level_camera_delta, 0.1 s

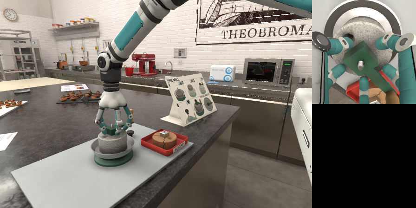R -167 280 654, -1 100 -2, 65 2 76, 67, tips 0 -41 146, 39 -13 146, 24 34 146, -24 34 146, -39 -13 147. Camera 411, 0 27 96, 100 1 0

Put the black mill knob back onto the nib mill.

R500489499500500500501t500500500i500500500m500500500r500500500l500500500
